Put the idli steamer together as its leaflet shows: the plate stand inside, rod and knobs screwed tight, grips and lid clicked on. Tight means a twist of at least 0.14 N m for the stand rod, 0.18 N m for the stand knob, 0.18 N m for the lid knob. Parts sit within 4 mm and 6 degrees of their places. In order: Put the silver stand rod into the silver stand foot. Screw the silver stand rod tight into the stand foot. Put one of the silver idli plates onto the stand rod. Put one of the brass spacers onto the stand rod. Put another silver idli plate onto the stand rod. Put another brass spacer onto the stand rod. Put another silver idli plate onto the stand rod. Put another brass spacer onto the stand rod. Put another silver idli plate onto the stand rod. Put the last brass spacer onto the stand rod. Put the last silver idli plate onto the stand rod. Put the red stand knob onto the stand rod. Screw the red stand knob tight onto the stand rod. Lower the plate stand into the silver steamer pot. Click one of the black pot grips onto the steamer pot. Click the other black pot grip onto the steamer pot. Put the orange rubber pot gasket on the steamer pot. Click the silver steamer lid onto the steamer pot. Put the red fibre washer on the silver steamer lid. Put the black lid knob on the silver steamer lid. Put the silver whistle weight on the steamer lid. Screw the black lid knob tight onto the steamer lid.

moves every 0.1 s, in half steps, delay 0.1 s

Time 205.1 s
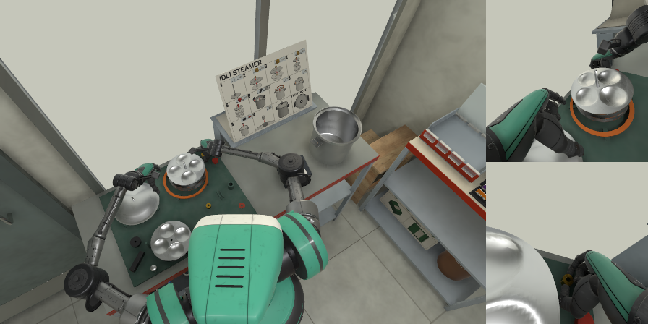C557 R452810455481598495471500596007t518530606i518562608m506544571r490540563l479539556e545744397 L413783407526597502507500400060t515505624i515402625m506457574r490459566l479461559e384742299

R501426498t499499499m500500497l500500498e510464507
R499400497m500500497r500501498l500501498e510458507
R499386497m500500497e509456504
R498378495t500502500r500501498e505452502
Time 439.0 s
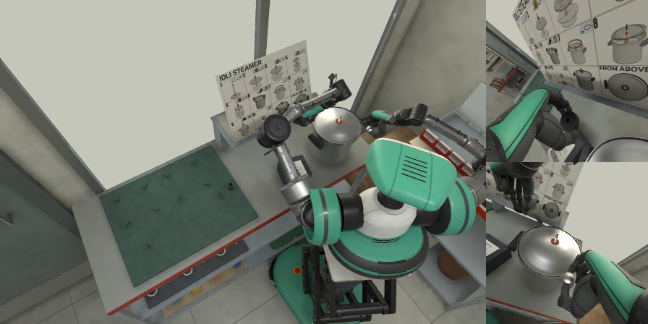C557 R633760451478597490458500591008t518530607i518562608m506545563r490543556l478542551e728738393 L569751462500600498600500491035t515480624i523429625m506429625r490458557l478458551e533694406

R535512514 L621478520503498499500t500491499i499505499m500505499r499499499e626466509
R516504507 L621488520t500489499
R504502502 L609492517503500499500i499506499m500506498e599530523
L583494511t501489498e572536520
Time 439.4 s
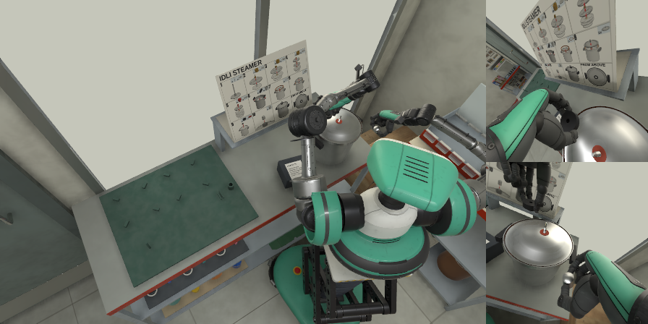C557 R640762453477597490458500591008t518530607i518562608m506545563r490543556l478542551e730738390 L591746466499600499600501493035t515480624i523430625m506429625r490457556l478458551e553691408

L554496507e551522508
L527498504i500505499
Lt501492499i500503499m500503499
hold
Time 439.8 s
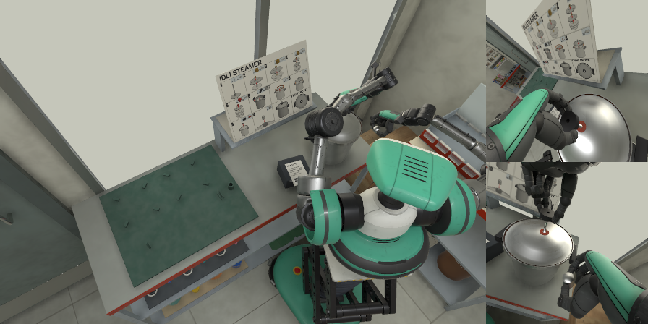C557 R640762453477597490458500591008t518530607i518562608m506545563r490543556l478542551e730738389 L604745468499600500600501493035t515480624i523430625m506429625r490457556l478458551e566696411

L498498499
Rt499504498 L500498500501498498500m500504499
hold
L500500500500500500500
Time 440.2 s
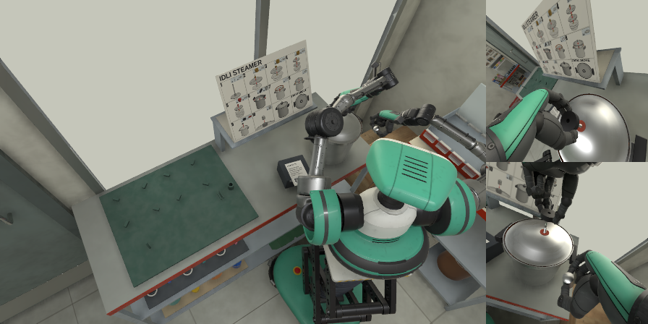C557 R639762453477597490458500591008t517530607i518562608m506545563r490543556l478542551e730738389 L604745468500600501600500493035t515480625i524429625m506429625r490457556l478458551e565696411

hold
hold
L498502499
L498506499501500498500
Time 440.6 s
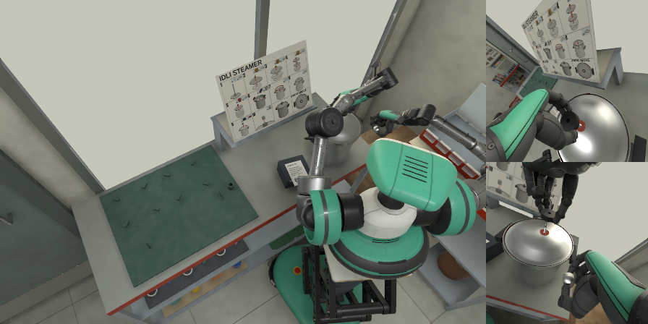C557 R640762453477597490458500591008t517530606i518563608m506545563r490543556l478542551e730738389 L604745468500600501600500493035t515480625i524429625m506429625r490457556l478458551e565696411

L498508499499500497500
L501508498499500497500e493508506
L501508498e494512508
L500510500
